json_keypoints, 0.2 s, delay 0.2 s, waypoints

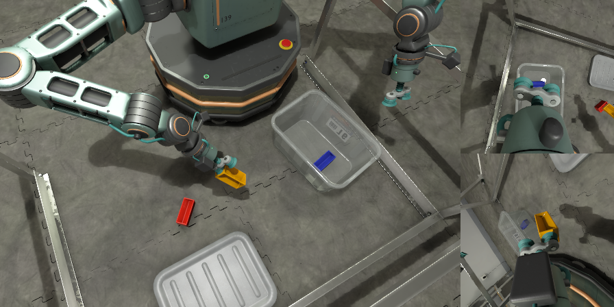R 484 -245 267, 46 49 -74, -28 -71 -64, 0. L 570 197 395, 45 -5 -89, -2 -100 5, 40. Camera 734 -373 965, -36 20 -91, 47 88 1
{"right": {"points": [428.4, -304.0, 355.7, 486.4, -238.1, 273.2, 480.9, -252.4, 260.3]}, "left": {"points": [516.0, 203.0, 501.9, 569.3, 167.2, 396.2, 570.2, 227.1, 393.4]}}

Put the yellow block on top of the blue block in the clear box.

{"right": {"points": [451.4, -213.7, 364.1, 524.3, -148.7, 293.7, 517.2, -160.0, 278.8]}, "left": {"points": [515.8, 202.9, 501.6, 569.2, 167.1, 395.9, 570.3, 227.1, 393.2]}}
